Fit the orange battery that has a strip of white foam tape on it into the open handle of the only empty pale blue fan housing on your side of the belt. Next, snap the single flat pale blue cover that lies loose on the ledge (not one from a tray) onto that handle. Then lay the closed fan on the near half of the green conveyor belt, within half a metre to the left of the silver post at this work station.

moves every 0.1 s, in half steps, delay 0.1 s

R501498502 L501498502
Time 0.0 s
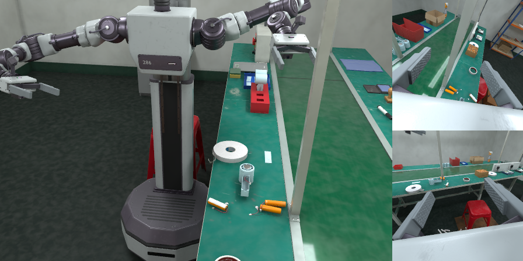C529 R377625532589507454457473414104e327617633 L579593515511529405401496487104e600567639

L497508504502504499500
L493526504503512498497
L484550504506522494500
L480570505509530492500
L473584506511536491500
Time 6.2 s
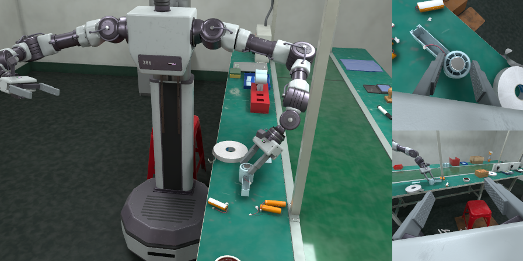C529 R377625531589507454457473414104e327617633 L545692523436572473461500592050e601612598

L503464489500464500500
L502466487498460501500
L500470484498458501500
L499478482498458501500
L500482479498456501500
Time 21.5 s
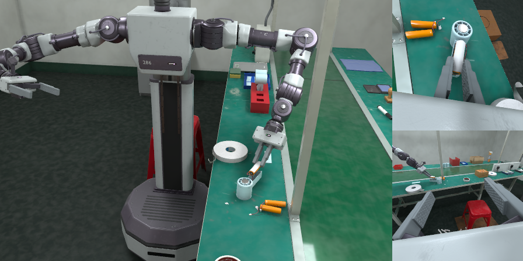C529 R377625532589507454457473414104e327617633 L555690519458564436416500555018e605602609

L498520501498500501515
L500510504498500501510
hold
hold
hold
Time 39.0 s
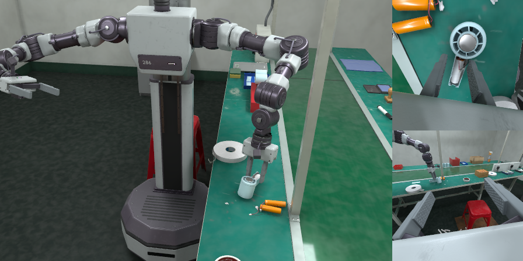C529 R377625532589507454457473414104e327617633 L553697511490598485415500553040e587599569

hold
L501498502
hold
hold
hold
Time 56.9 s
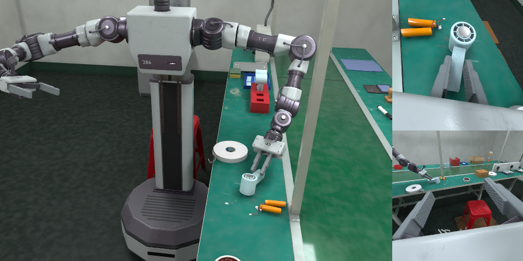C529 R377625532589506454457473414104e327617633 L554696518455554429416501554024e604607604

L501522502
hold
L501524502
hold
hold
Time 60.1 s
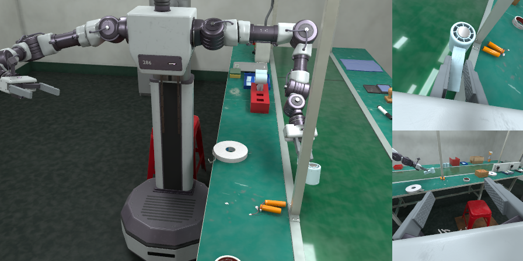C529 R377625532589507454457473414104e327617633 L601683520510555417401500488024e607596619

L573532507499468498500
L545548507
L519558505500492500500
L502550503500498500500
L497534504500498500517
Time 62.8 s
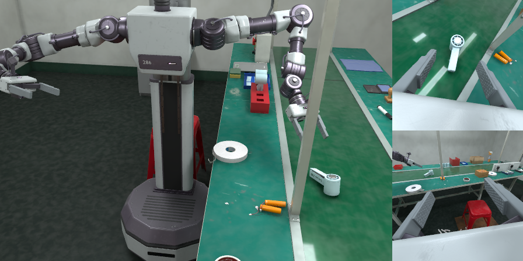C529 R377625532589507454457473414104e327617633 L610670539528555421406500467083e605585638

L510532476496504509480
L514552460497504515500
L515562453496504518474
L515564450496506518500
L515560453496506518485
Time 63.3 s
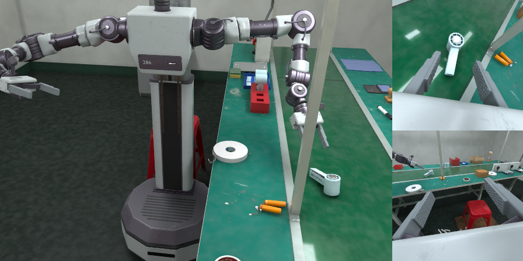C529 R377625532589507454457473414104e327617633 L612679532521555419405491469060e606591630

L513548463496504514500
L510534474497502511500
L506518485
hold
hold
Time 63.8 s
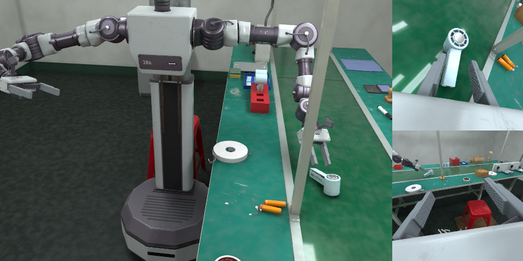C529 R377625532589507454457473414104e327617633 L615690523512555417406480473045e607598618

hold
hold
L503510494497500504493
L507522487497500506491
L506528490497500506500
L503522496
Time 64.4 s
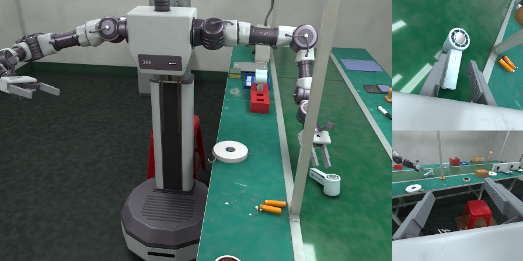C529 R377625532589507454457473414104e327617633 L615692522511554417406478473038e606600615

L499512503
L499502503
hold
L501498502500500500464
hold
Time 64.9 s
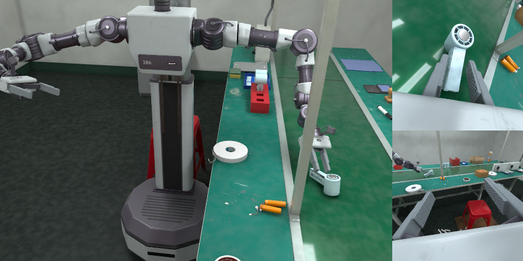C529 R377625532589507454457473414104e327617633 L615695521511554416407476473036e606602613

hold
L498498501
hold
hold
hold
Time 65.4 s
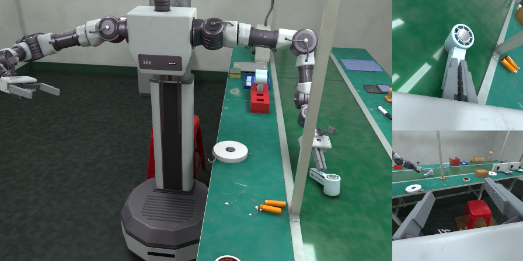C529 R377625532589507454457473414104e327617633 L616695521511554416407476473000e606602613

hold
L501498502500500500535
hold
hold
hold
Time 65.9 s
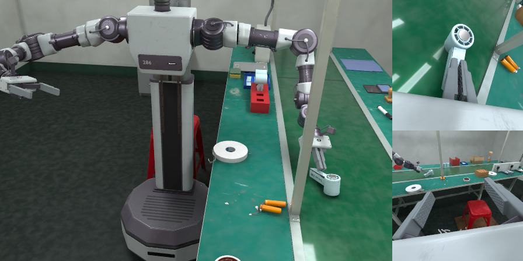C529 R377625532589507454457473414104e327617633 L616695521511554416407476473007e606602613

hold
hold
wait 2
L498500501
L498502501
L498504501
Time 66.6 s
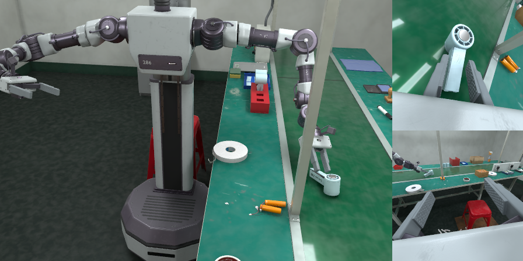C529 R377625532589507454457473414104e327617633 L616695521511554416407476473035e606602613

hold
hold
hold
L498498501500500500465
hold
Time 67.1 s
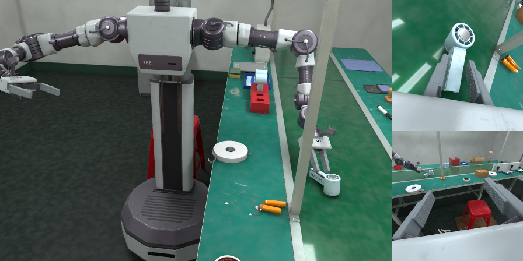C529 R377625532589507454457473414104e327617633 L615696521511554416407476473035e606603612

hold
hold
hold
hold
hold
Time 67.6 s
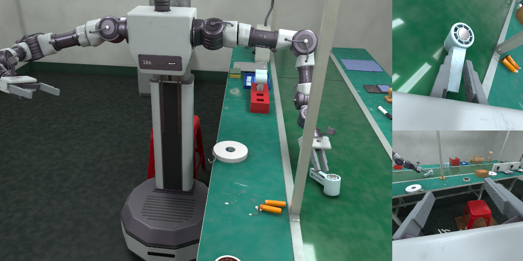C529 R377625532589507454457473414104e327617633 L615696521511554416407476473024e606603612

hold
L497486511501500497500
L494478522502500495500
L488480539507498487500
L484492553512496480500
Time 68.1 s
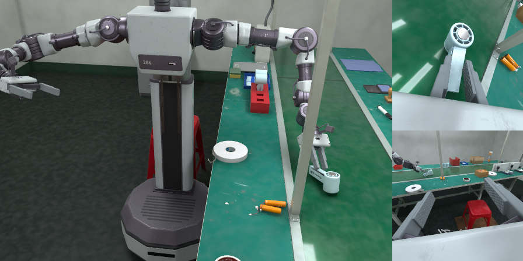C529 R377625532589507454457473414104e327617633 L615693523512555417406479472024e606601614

L480502559514494476500
L483506555512494477500
L487504542508496482500
L492502530507498487500
L494498517
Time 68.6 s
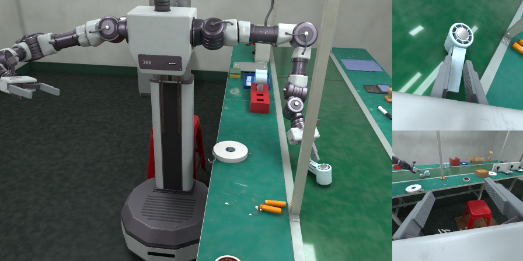C529 R377625532589507454457473414104e327617633 L611694535525559423405498467024e607597619

L498498508
hold
hold
hold
R522508502501498502500 L490482499500506500500e501496518
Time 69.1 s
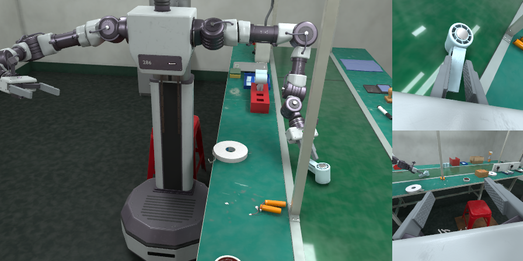C529 R377625532589507454457473414104e327617633 L611694536526560424406500467024e607597620

R546518500503496505500 L482468496498514501500
R579532497507494508500 L470460496498522501500
R598538498508492509497 L460464495499530503500
R610542496509490511500 L452474492500534504500
R612542492509490511497 L447482491500538504500
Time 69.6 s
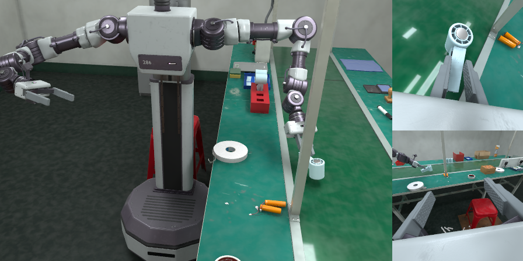C529 R393631531590513459463474411101e328620629 L604688535513560421402499482024e607594626

R616542490510490513500 L442492491500538504500
R617544492510490513500 L442496491499538503500
R616544494510490513500 L443498493498538505500
R615544497509490511497 L444498495498538505500
R617544496509490511500 L442496496498538505500
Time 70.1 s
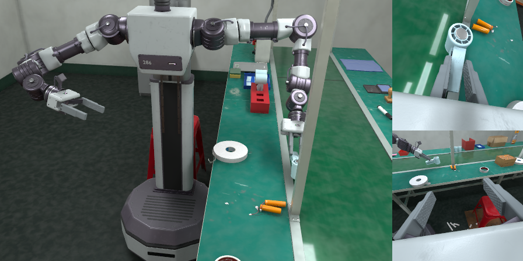C529 R420642528591525468473478406098e334630614 L591686533486560421401495513024e607592626

R614544495509490511500 L442496496499538503500
R614544495510490513500 L443498497499538503500
R616544494510490513500 L443498497500538504500
R616542494510490513500 L444498499500538504500
R619544495510490513496 L442498498500538504500
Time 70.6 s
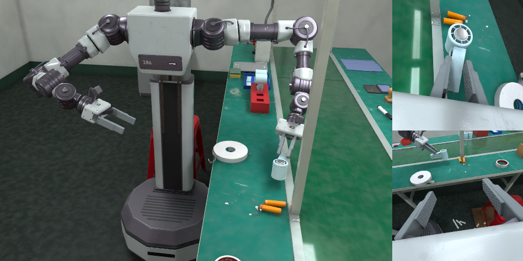C529 R449653526591536478483483403096e347638595 L578686531461559429410492543024e607594623

R616542494509490511500 L443498500499538503500
R616542494509490511495 L443498500500538504500
R611542493509490511500 L445496501500538504500
R612542495510490513500 L445496501500538504500
R612544495510490513500 L445496501497538504500
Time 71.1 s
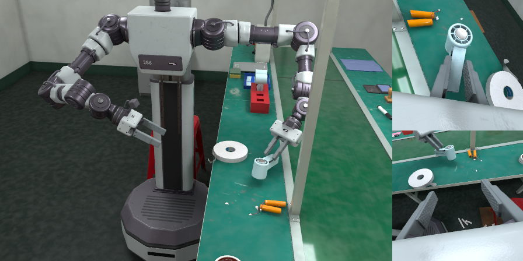C529 R477663524589545489493490401091e368642576 L565687531439557446428489569024e606597616

R614544495507490512497 L445498501497538504500
R615546497506492510500 L447500500500536504500
R615548500508492509500 L449504499500534504500
R612552504507494508500e621500471 L454512500499528503500
R606556505505494509496e618500482 L460520502499524503500
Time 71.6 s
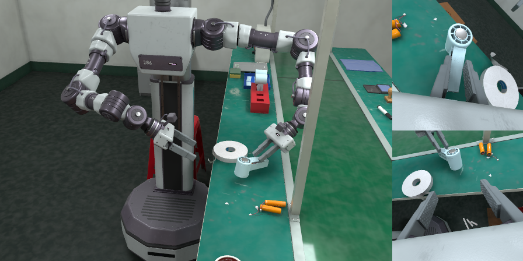C529 R504675523585553500502497400088e394641563 L553688531423555466452487587024e605603607

R596556508504496507500 L470526503501516502500
R581550505 L479530503500512500500
R560540505501500502500 L488526502500506500500
R540530503 L492520502
R521514500
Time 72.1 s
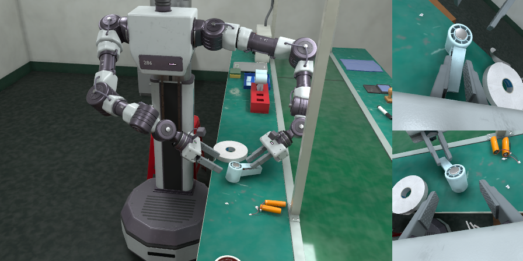C529 R525687524582557504505500400084e417641560 L548694531420554475462487592024e602608599

R507506501500500500500 L497504504
hold
hold
hold
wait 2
R496496505
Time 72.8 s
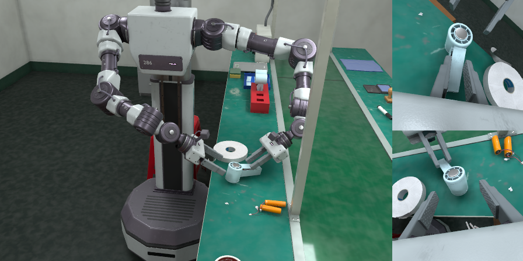C529 R527689523582557504505500400084e421641560 L547695531419554475463487592024e602609599

hold
hold
hold
R517506502496500500495
R538514502493500499490
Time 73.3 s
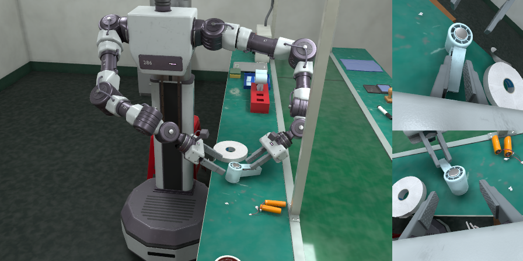C529 R527689524582557504505499400082e421641560 L547695531420554475462487592024e602609599

R555524504490498499500
R558526504490498499495
R549520505
R535512505
R518504504e525488500
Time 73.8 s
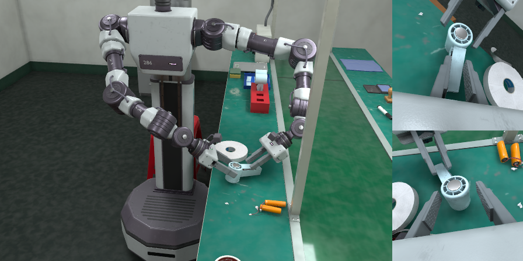C529 R539694524582557502506494400071e431641562 L547695531420554475462487592024e602609599

Re511490499
hold
R497498502500500500461
hold
R499498503
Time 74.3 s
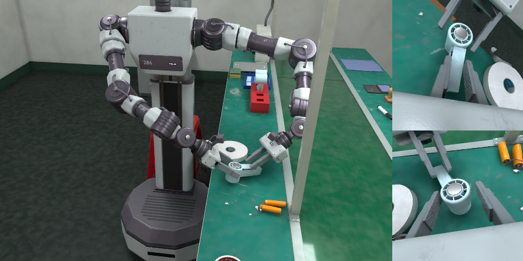C529 R540695524582557501506494400066e434639562 L547695531420554475462487592024e602609599

hold
hold
hold
hold
hold
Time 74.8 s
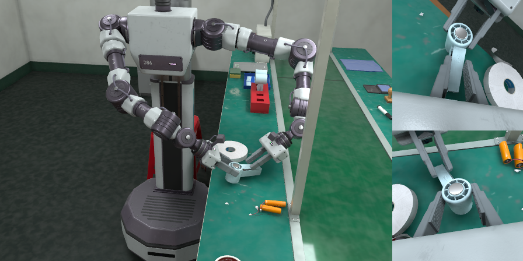C529 R540695524582557502507494400051e434639562 L547695530420554474462487592024e602609599

L497498504
L499494503
L500490504
L500486504
L500484504
L500482504
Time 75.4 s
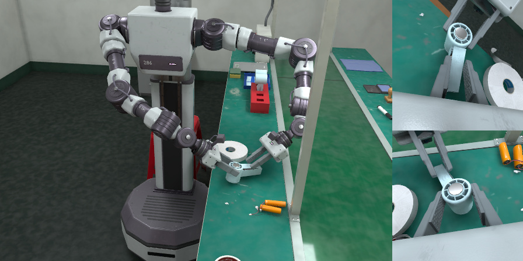C529 R541694524582557502507494400051e434639562 L548694530420554475462487591024e602609599

L499484503
L497488504
hold
hold
L499494503
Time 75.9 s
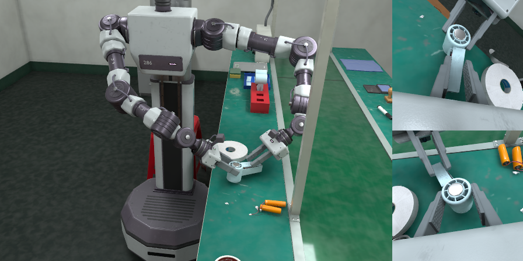C529 R541694524583556502506494400051e434639562 L548692531420555475462486591024e603608600

hold
L499490503495502507500
L502486503492504514500
L503482505490504519500
L504482507492504518500
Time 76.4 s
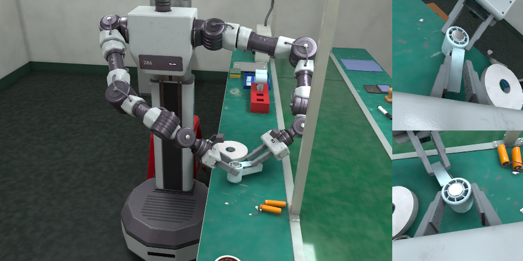C529 R541694524583555502506494400051e434639562 L548691531417549474464487592024e603608600

L504482507493504513500
L503480505495504507500
R497498502500500500500 L497500502501498497500
R497498502
L498506501503498496500
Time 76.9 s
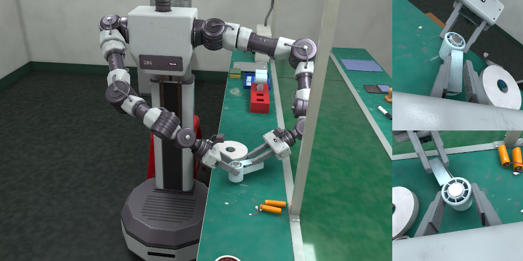C529 R541694524583555502506494400051e434640562 L548689531414543474466488593024e603609600

hold
hold
hold
L497512502503498494500
L495522503507498487500
L495530503508498482500
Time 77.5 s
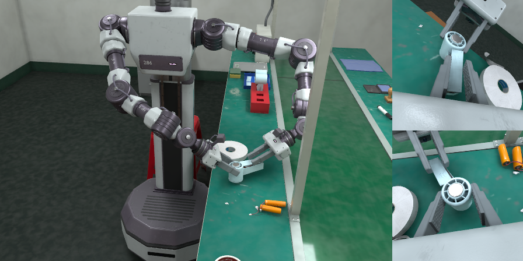C529 R541694524583556502506494400051e434639562 L548690531414544474465487593024e602609600

L494532506508502482500
L492524511506510485500
L491512517501516490500
L493504520499520494500
L492504523498522497500
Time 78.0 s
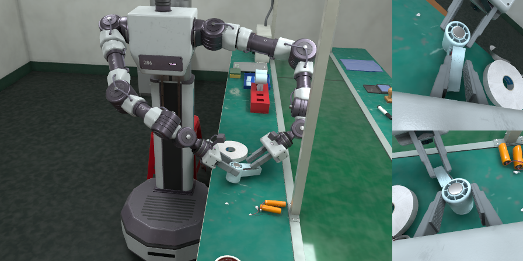C529 R541694524582556502506494400051e434639562 L548694531419554478467488594024e602609598

L492502523499520498500
L491502521500518500500
hold
hold
hold
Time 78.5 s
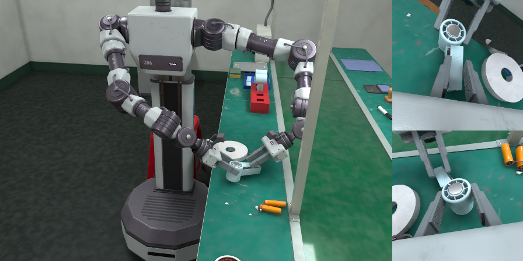C529 R541694525583556504508494400051e434639562 L548694533418555486477491597025e601609596

L491504509503500501500
L493504504505492502500
L495504496505480502500
L498506488504472500500
L499506489495476491500
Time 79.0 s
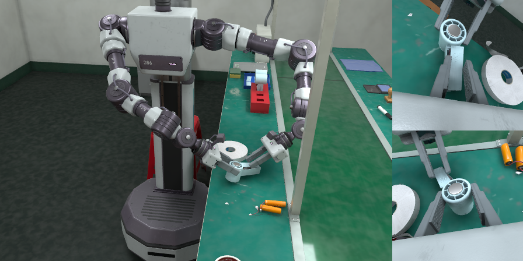C529 R541694525583556504508494400051e435639561 L547694533418555482472489595025e602609597

L501508493484482484500
L500508496477486479500
L497502499475490480500
L497502502479494482500
L497502502485496486500
